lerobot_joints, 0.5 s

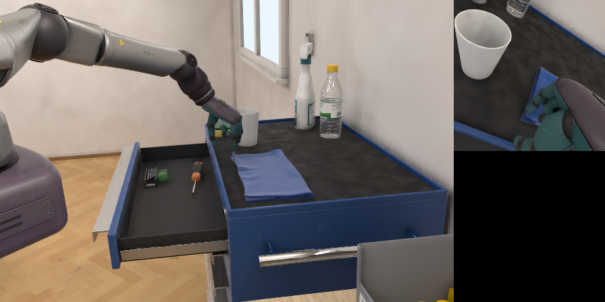R joints -42 86 -64 50 44 49 62, 748 163 106, 4 14 -99, 63 -77 -8, 24, tips 15 20 125, 15 74 125, 7 43 74, -10 40 66, -22 39 60. Torso joints 879. Camera -91 -523 445, 74 60 -32, 62 -78 -4
{"j1.pos": -41.9, "j2.pos": 85.8, "j3.pos": -64.1, "j4.pos": 49.7, "j5.pos": 43.9, "j6.pos": 49.1, "j7.pos": 62.3, "grip.pos": 25, "thumb_x.pos": 14.9, "thumb_y.pos": 19.9, "thumb_z.pos": 124.6, "index_x.pos": 14.8, "index_y.pos": 73.7, "index_z.pos": 125.4, "middle_x.pos": 6.6, "middle_y.pos": 43.1, "middle_z.pos": 74.1, "ring_x.pos": -9.8, "ring_y.pos": 40.2, "ring_z.pos": 65.7, "little_x.pos": -21.6, "little_y.pos": 39.3, "little_z.pos": 59.7, "t1.pos": 878.9}

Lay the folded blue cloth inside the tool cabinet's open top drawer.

{"j1.pos": -38.1, "j2.pos": 79.5, "j3.pos": -55.1, "j4.pos": 54.8, "j5.pos": 43.4, "j6.pos": 36.8, "j7.pos": 32.5, "grip.pos": 24, "thumb_x.pos": 14.3, "thumb_y.pos": 20.2, "thumb_z.pos": 124.4, "index_x.pos": 14.6, "index_y.pos": 73.4, "index_z.pos": 125.4, "middle_x.pos": 6.5, "middle_y.pos": 43.2, "middle_z.pos": 74.3, "ring_x.pos": -9.9, "ring_y.pos": 40.8, "ring_z.pos": 65.2, "little_x.pos": -21.4, "little_y.pos": 39.4, "little_z.pos": 59.7, "t1.pos": 878.9}
